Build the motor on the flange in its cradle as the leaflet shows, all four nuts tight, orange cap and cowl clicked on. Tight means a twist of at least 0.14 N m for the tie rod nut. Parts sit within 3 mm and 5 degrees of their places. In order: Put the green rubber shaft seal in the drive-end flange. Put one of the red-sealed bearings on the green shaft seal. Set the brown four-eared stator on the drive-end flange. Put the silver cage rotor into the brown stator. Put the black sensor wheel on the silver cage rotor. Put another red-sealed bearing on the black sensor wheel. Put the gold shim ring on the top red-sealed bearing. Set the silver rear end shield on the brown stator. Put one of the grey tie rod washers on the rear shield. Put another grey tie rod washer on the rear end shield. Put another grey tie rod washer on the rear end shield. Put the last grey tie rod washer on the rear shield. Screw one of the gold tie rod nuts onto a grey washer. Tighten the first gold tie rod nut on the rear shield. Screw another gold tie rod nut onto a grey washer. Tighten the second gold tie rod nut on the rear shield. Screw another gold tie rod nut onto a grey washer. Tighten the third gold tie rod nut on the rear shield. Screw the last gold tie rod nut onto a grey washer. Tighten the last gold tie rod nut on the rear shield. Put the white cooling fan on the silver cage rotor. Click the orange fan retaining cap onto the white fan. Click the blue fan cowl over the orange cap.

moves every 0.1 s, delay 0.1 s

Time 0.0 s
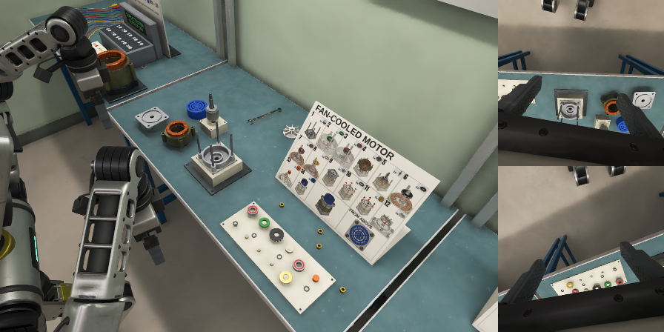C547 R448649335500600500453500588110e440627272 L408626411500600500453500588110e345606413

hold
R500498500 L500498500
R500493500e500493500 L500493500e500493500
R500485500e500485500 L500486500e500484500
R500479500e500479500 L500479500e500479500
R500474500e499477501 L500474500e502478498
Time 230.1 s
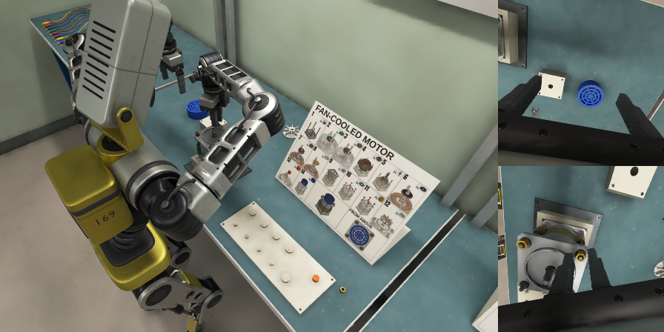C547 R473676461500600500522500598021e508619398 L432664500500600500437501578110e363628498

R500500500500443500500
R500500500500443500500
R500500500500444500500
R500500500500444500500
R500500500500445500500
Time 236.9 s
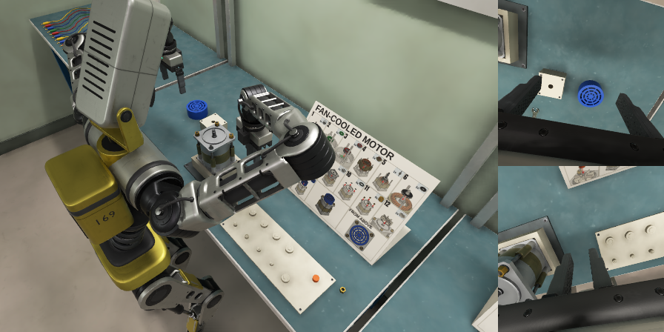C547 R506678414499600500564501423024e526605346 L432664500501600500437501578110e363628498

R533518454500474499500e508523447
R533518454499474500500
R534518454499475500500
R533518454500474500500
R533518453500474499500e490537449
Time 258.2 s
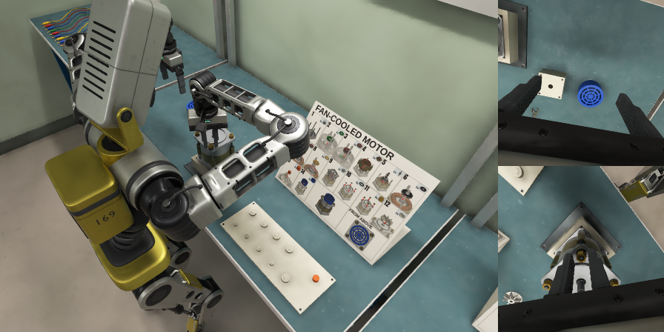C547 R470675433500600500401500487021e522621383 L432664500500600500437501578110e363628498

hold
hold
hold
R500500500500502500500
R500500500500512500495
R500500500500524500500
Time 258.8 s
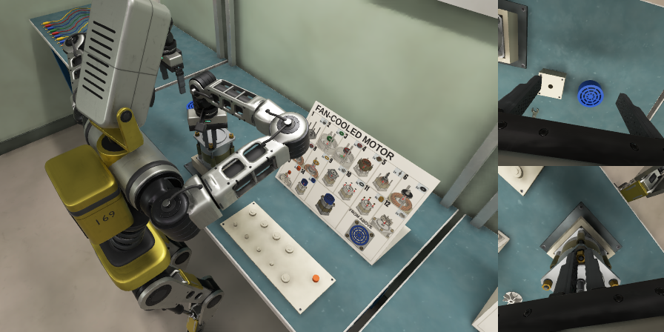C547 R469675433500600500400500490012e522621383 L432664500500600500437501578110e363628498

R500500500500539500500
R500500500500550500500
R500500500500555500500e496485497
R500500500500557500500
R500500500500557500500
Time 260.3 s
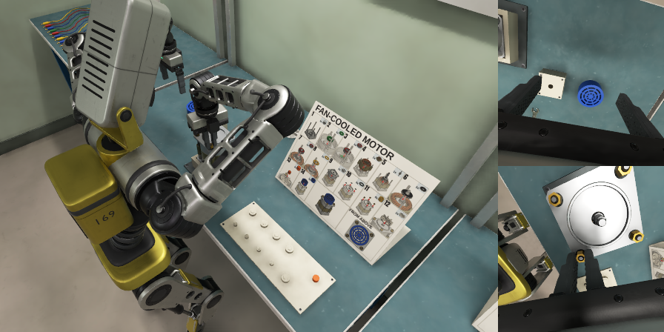C547 R469675433500600500595500531012e512598378 L432664500500600500437501578110e363628498

R500500500500556500500
R500500500500556500500e482481497
R500500500500556500500
R500500500499557500500
R500500500499557500500
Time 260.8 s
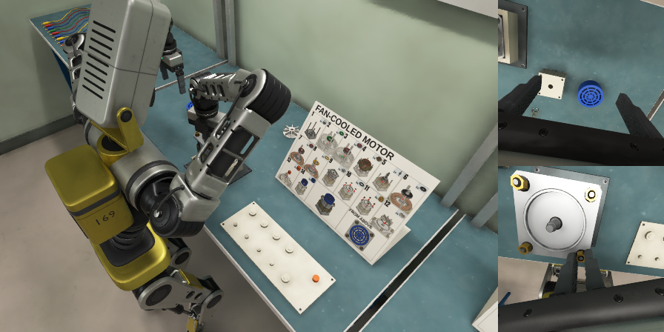C547 R469675433500600500575500434012e503589377 L432664500500600500437501578110e363628498

R500500500500556500500
R500500500500556499500
R500500500500556500500
R500500500500553500500
R500500500500533500500
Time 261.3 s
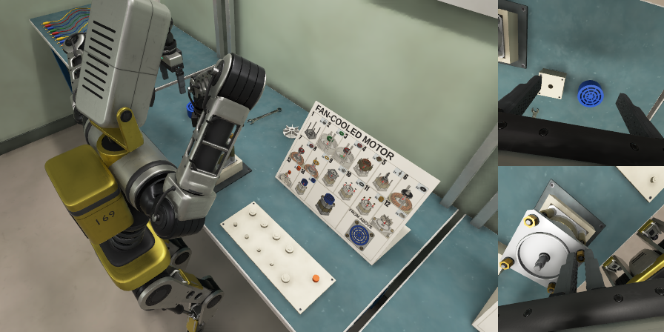C547 R469675433500600500480500402012e490580376 L432664500500600500437501578110e363628498

R500500500500512500500
hold
hold
R500500500500500500515
R500500500500500500509
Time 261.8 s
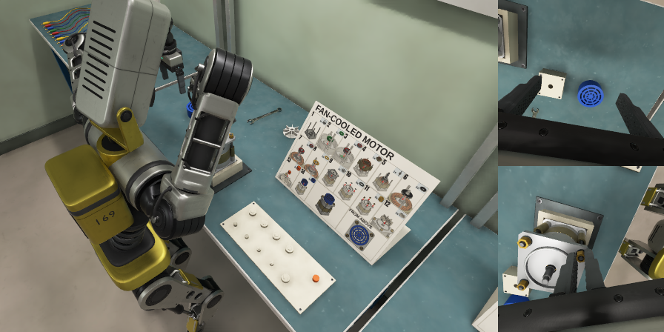C547 R469675433500600500461500408012e489580376 L432664500500600500437501578110e363628498

hold
hold
R500500500500496500500
R500500500500476500500
R500500500500455500500
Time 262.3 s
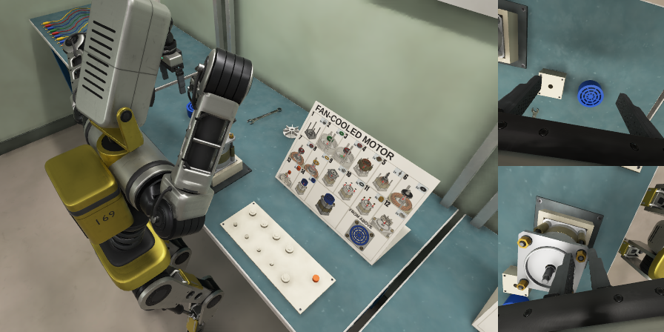C547 R469675433500600500467500406021e491581376 L432664500500600500437501578110e363628498

R500500500500446500500e522513502
R500500500500444499500
R500500500500444499500
R500501500500444500500
R501500500500444500500
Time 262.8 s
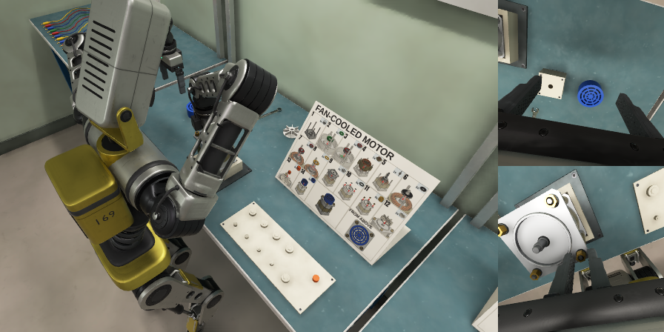C547 R469675432500600500562500421021e503589377 L432664500500600500437501578110e363628498

R500500500500443500500
R500500500500443500500
R500500500500444500500e514517503
R500501500500444500500
R500501500500444500500
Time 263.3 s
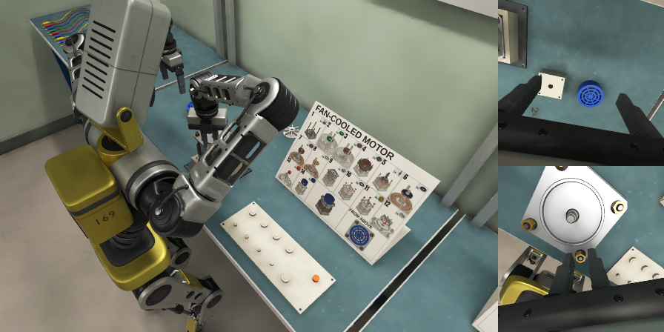C547 R470675433500600500599500514021e512599379 L432664500500600500437501578110e363628498

R500500500500444500500
R500500500500443500500e509515503
R500500500500443500500
R500500500500444500500
R500500500500444500500
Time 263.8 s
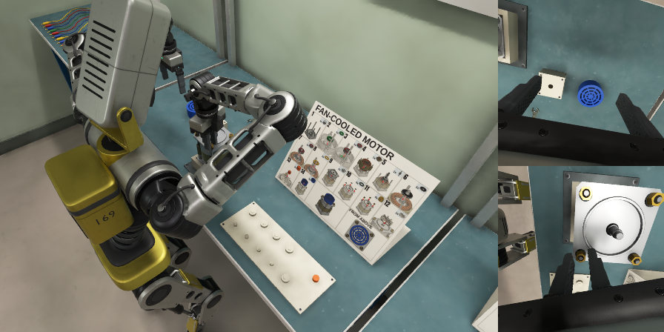C547 R470675433500600500537500593021e518608380 L432664500500600500437501578110e363628498

R500500500500444500500e505513503
R499500500500443500500
R500500500500443500500
R500501500500444500500
R500501500500444500500e503511503
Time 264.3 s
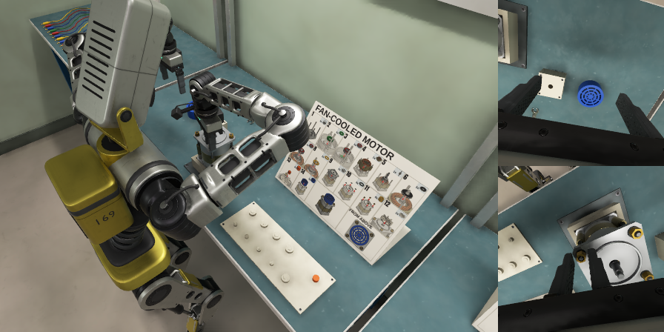C547 R470675433500600500438500578021e521616382 L432664500500600500437501578110e363628498

R500500500500443500500
R500500500500445499500
R500500500500455500500
R500500500500468500500
R500500500500483500500
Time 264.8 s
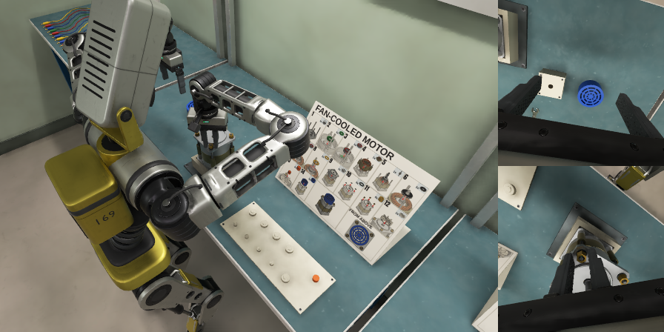C547 R470675433500600500400500497021e522622383 L432664500500600500437501578110e363628498

hold
R499500500500499500500
R500500500500500500487
R500500500
hold
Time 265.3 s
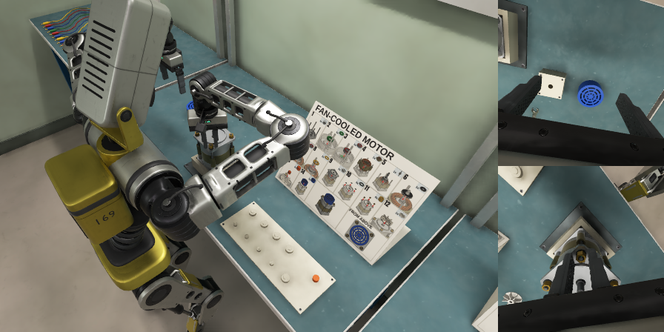C547 R469675433500600500401500487012e522622383 L432664500500600500437501578110e363628498

hold
R500500500500502500495
R500500500500512500500
R500500500500524500500
R500500500500538500500e497489498
R500500500500550500500
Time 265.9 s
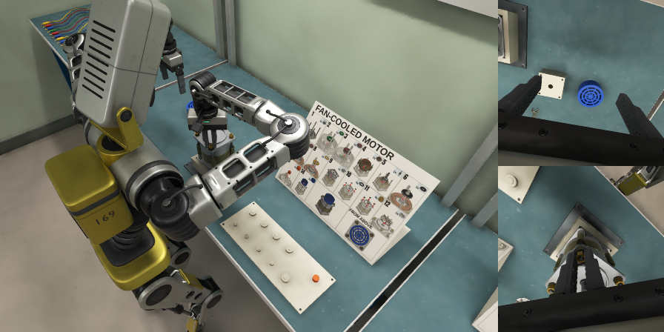C547 R469675433500600500401500512012e522620383 L432664500500600500437501578110e363628498

R500500500500556500500
R500500500500557500500
R500500500500556500500e495485497
R500500500500556500500
R500500500500557500500
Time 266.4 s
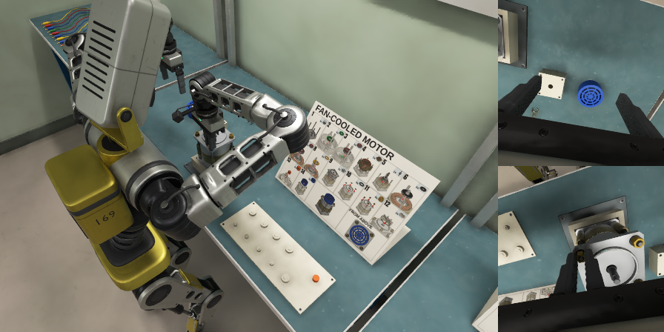C547 R469675433500600500459500591012e520613381 L432664500500600500437501578110e363628498

R500500500500557500500e494485497
R500500500500556500500
R500500500500556500500
R500500500500557500500e491483497
R500500500500557500500
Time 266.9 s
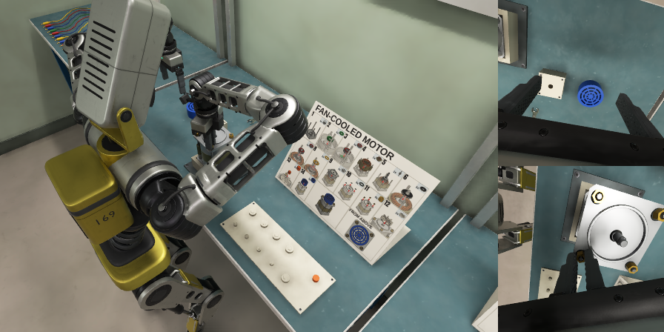C547 R469676433500600500558500581012e516605380 L432664500500600500437501578110e363628498

R500500500500556500500
R500500500500556500500e488482497
R500500500500557500500
R500500500500557500500
R500500500500556500500e483481497
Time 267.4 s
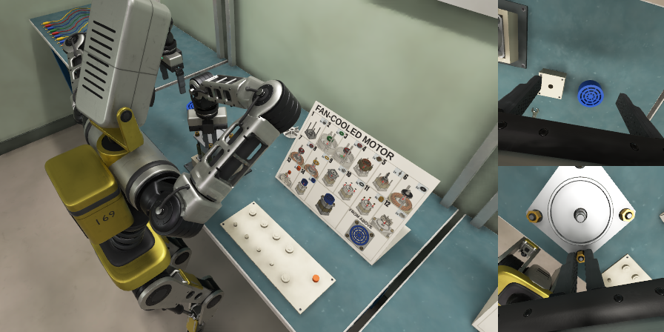C547 R469676433500600500599500490012e510596378 L432664500500600500437501578110e363628498

R500500500500556500500
R500500500500556500500
R500500500500556500500
R500500500500557500500
R500500500500557500500
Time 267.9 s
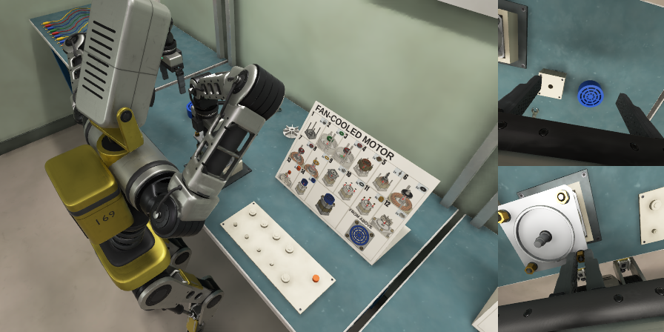C547 R470676433500600500541500409012e499586377 L432664500500600500437501578110e363628498

R500500500500556500500e472483499
R500500500500552500500
R500500500500533500500
R500500500500512500500
hold
